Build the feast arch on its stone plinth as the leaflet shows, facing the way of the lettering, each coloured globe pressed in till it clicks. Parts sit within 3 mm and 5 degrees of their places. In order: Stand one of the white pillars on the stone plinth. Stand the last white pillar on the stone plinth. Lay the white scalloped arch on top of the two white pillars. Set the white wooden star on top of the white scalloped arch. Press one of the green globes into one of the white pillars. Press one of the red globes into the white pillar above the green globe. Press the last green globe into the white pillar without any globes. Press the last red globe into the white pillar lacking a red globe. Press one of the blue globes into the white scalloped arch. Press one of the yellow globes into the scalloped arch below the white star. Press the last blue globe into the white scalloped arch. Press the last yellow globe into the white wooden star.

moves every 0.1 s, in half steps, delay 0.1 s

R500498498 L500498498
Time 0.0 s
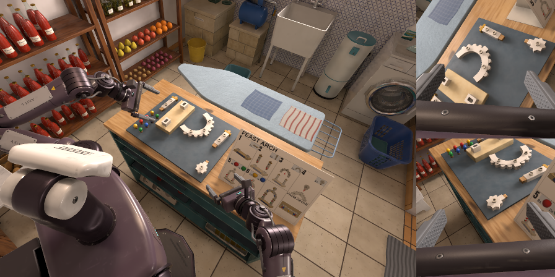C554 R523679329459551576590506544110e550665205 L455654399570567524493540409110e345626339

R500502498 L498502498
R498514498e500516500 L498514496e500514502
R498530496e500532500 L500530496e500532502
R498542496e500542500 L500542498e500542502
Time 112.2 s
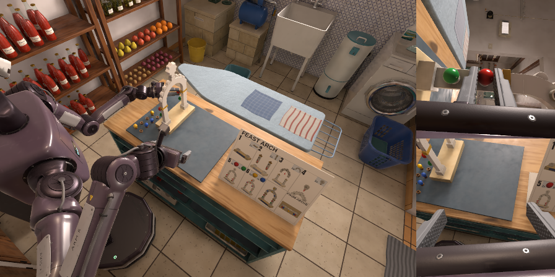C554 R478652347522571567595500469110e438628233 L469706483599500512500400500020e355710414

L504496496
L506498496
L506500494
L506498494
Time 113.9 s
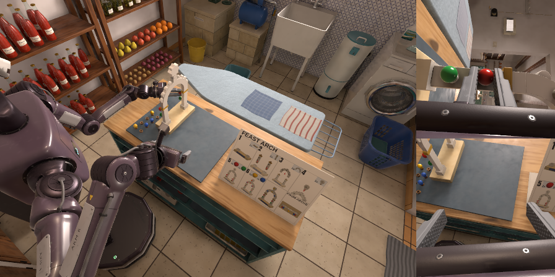C554 R478652347522571567595500469110e439628234 L472706481599502511503400498020e356709415

L494500502496500494500
L494500502498500494500
L494500502498502496500
L494500500498502496500
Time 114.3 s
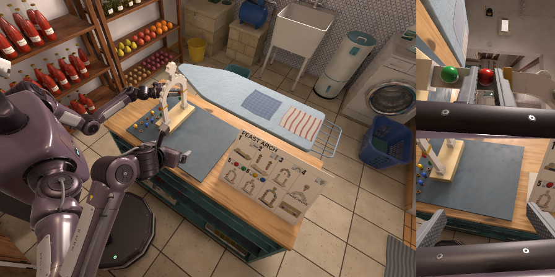C554 R478652347522571567595500469110e438628233 L471706481599499510499400500020e356709415

L496498500498500496500
L496498500
hold
hold
hold
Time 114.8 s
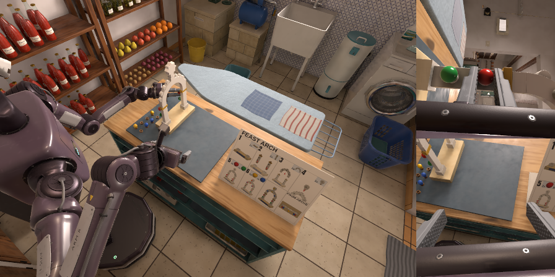C554 R478652347522571567595500469110e438628233 L470706482599498510498400501020e356709415

hold
hold
L496496498
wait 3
L498498498500500500500
L500498498502500502500
L500496498502500504500
L500496498502500502514
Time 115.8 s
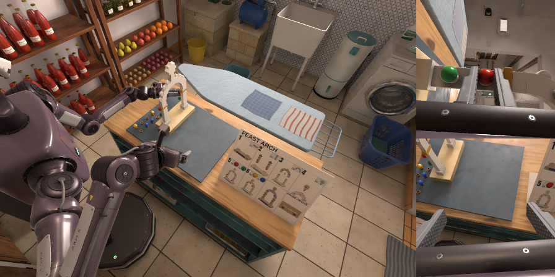C554 R478652347522571567595500469110e438628233 L471706481599500510500400500020e356709415

L498498498500500500511
hold
hold
hold
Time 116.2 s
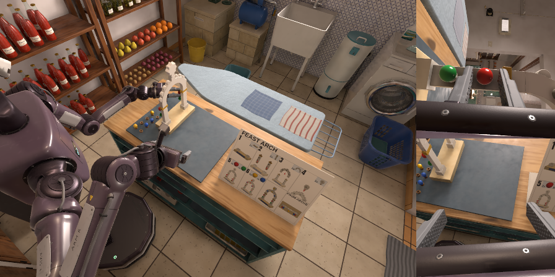C554 R478652347522571567595500469110e438628233 L471706481599500510500400500033e356709415

L498498500
hold
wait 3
L477498512502500502500
L457500523504502504500
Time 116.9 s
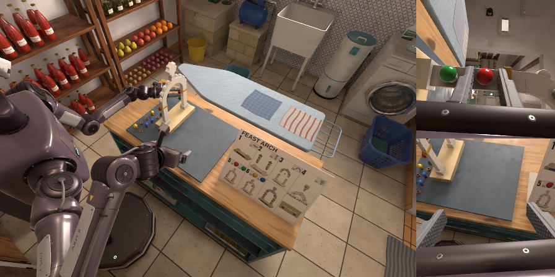C554 R478652347522571567595500469110e438628233 L469706482599500510501400499031e355709415

L453502517509504511500e477498522
L460504505515506519500e477498520
L466506494520508525500
L465506486522510527500
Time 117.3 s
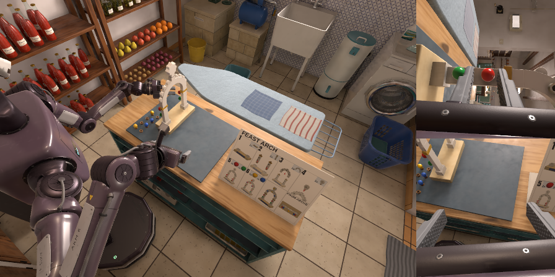C554 R478652347522571567595500469110e439629234 L461707484599513507514402489031e348709420

L467506480524512526500
L466508476524512526500
L466508472524510526500
L466508468526510524500
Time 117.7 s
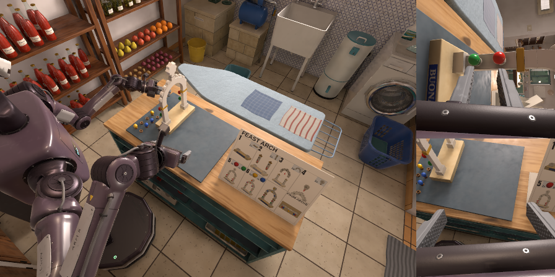C554 R478652347522571567595500469110e439629234 L454709480595530503529409472031e342708423

L465508464526512524500e474496506
L465510462526512524500
L467508462526512524500
L465510460526512524500
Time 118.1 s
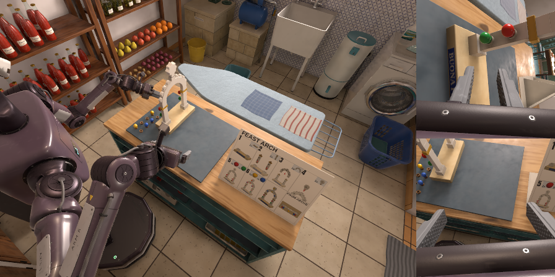C554 R478652347522571567595500469110e438628234 L446711471587549503543426449031e333707425

L465510460526512522500
L465510460528512522500
L465510460527512520500e476496502
L463512460527512520500e478498502
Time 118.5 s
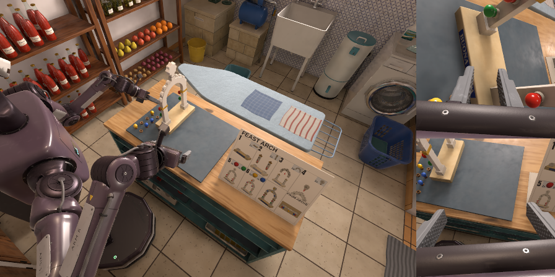C554 R478652347522571567595500469110e439628234 L439714462578562508549446432031e326706426

L463512460527512520500e476494504
L465512460527512520500
L467516462529512520500
L468516466529512520500
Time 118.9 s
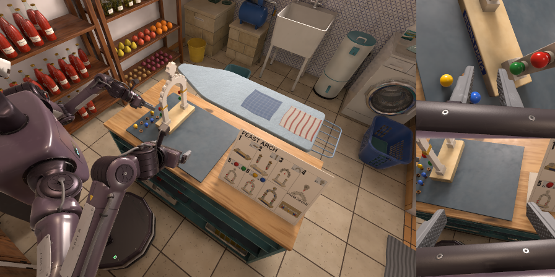C554 R478652347522571567595500469110e439629234 L432716454570570514549467419031e322705426

L470518472527512520500
L474522476525512518500
L483526481523510516500
L491530489517508513500e492500495
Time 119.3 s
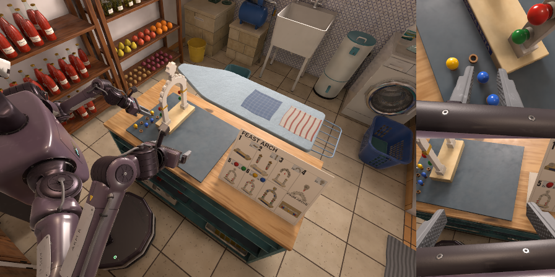C554 R478652347522571567595500469110e439629234 L426722448560576525544495410031e316703427

L502534498509504507500e489502491
L508536503502502502500e485500493
L504522504
hold
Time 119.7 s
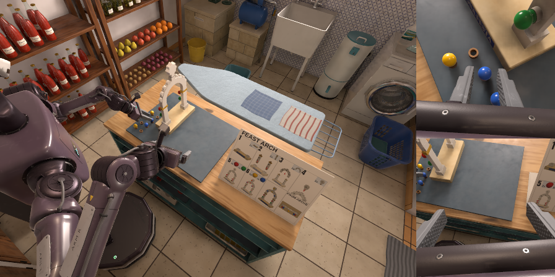C554 R478652347522571567595500469110e439628234 L428729448558577527542500409031e314703426

hold
hold
L502510502
L508522503
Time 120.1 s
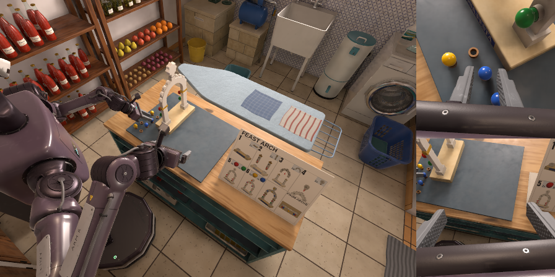C554 R478652347522571567595500469110e439628234 L428730448558577527542500409031e313703426

L508524503502500500500
L504518504
L502516502
L502514502
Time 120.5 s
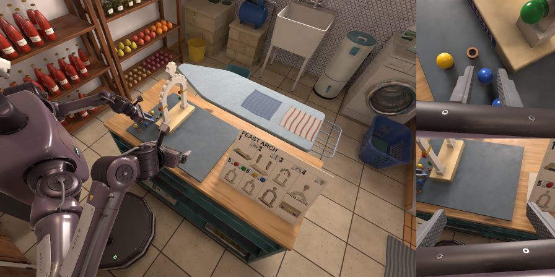C554 R478652347522571567595500469110e439628234 L430735449558577527542500409031e312702426

L502508502
hold
hold
L498498498500500498469
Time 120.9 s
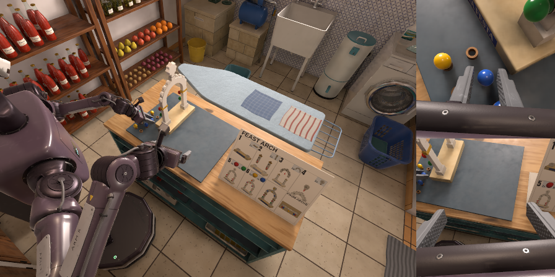C554 R478652347522571567595500469110e439628234 L430736449558577527542500409031e312702426

hold
L496500498500500500500
hold
L498498500
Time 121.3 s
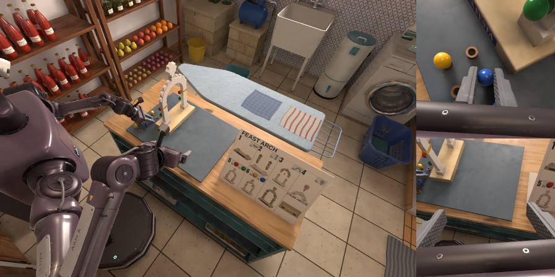C554 R478652347522571567595500469110e439628234 L430736449559576527542500409021e312701426

hold
hold
L498490500
L498478500
L498470500e520512495
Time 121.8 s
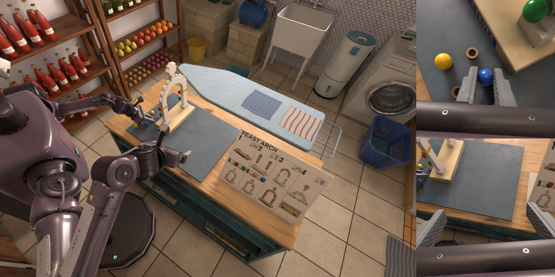C554 R478652347522571567595500469110e439628234 L430733449559576527542500409021e313702427

L498468500
L498468498
L498468500
L496478500
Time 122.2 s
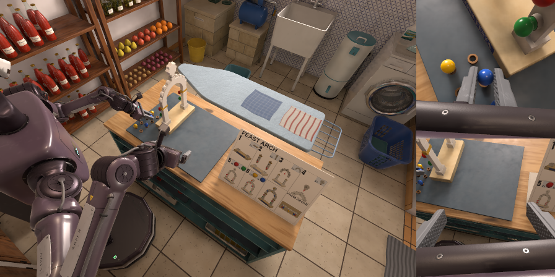C554 R478652347522571567595500469110e439629234 L430726449559576527542500409021e317704426

hold
L498498500
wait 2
L498500500
L500494500496500496500
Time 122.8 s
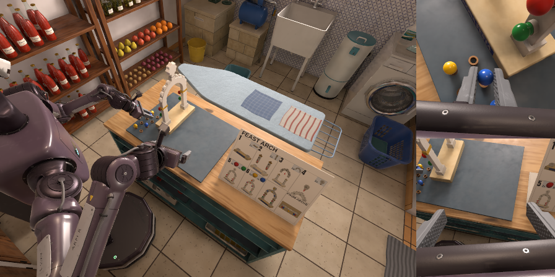C554 R478652347522571567595500469110e439629234 L430726449558576527542500409021e318704426

L502482502491498491500
L504470504487498483500
L506460506480498477500e495508486
L506454506476496474500
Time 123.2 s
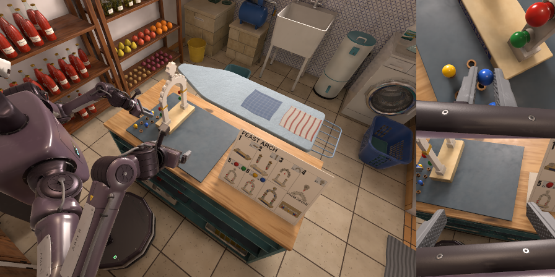C554 R478652347522571567595500469110e439629234 L431721450565573522543489410021e318705425

L506452506476496472500
L507450508478496471500
L507450508478496471500
L507452508476498470500
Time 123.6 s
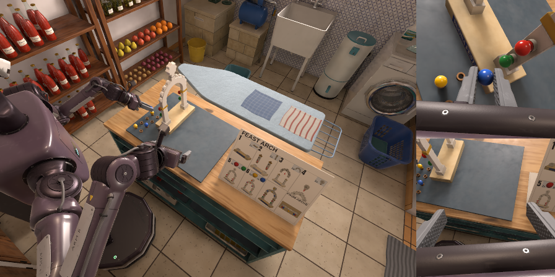C554 R478652347522571567595500469110e439629234 L433710451579560512540464416021e316706421

L507454508478498469500e506514476
L507454508478498469500e510516471
L507454508478498469500e510514473
L505454508480498469500e512512473
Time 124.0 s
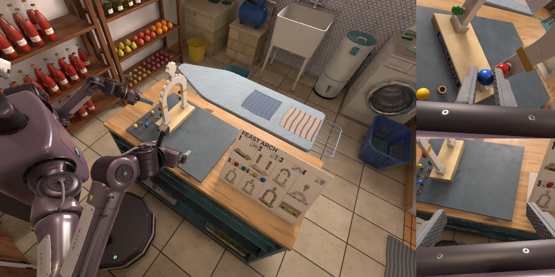C554 R478652347522571567595500469110e439629234 L435701453589545505532444423021e317708417

L505456508480498469500
L504458506480498469500
L504460506482498467500
L504462506482498467500
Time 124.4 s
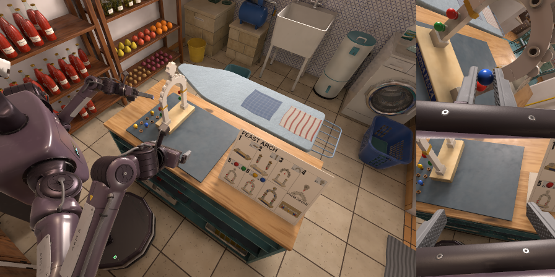C554 R478652347522571567595500469110e439629234 L436692455597523501518427434021e320711411

L504464504482498467500
L506466502482498467500
L508468499484498467500e533512460
L508470497484500467500e535512459
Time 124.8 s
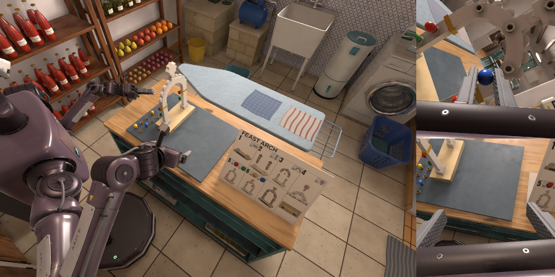C554 R478652347522571567595500469110e439628234 L438683456600495501497415447021e326715400

L510474495484500467500
L514478493486498471500
L517482489490498477500
L523490484493500484500
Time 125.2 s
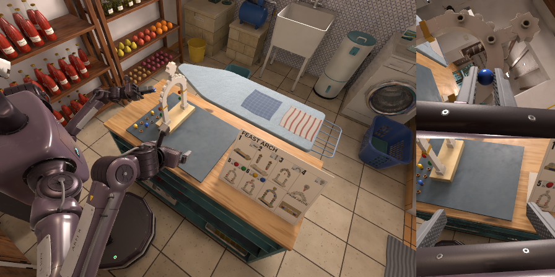C554 R478652347522571567595500469110e439629234 L441678454596473504477413456021e333716393

L529496478
L523498482
L509498491
hold
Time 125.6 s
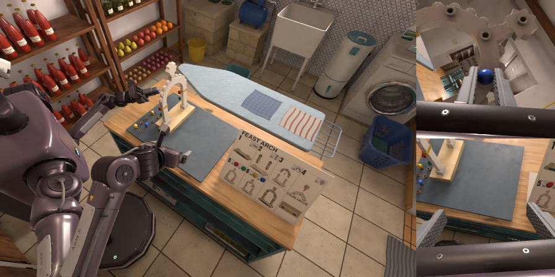C554 R478652347522571567595500469110e439629234 L447677451595468504473413458021e336716391

L496498500
hold
L498498498
L502500496500500498500
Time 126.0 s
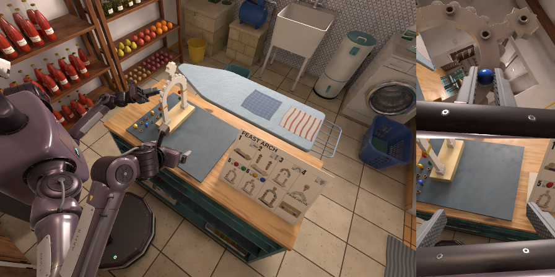C554 R478652347522571567595500469110e439629234 L447677451595468504473413458021e336716391

L504500496
L504500496
L504498496
L504498496
